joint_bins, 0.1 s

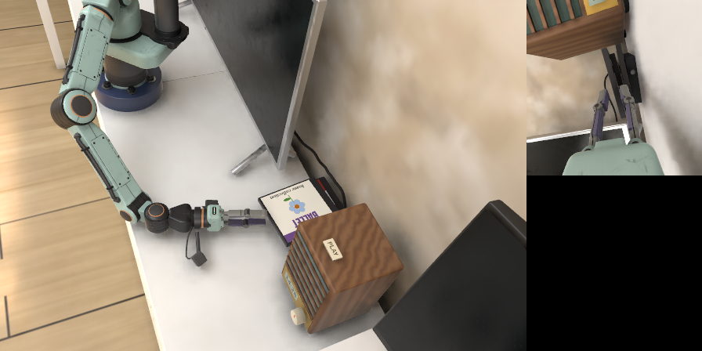R joints -12 105 47 65 -48 32 3, 237 458 49, -44 90 1, 0 2 -100, 19. Camera 722 574 850, -59 -15 -80, -39 92 12

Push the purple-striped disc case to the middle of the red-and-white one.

127 128 127 127 129 128 127 54
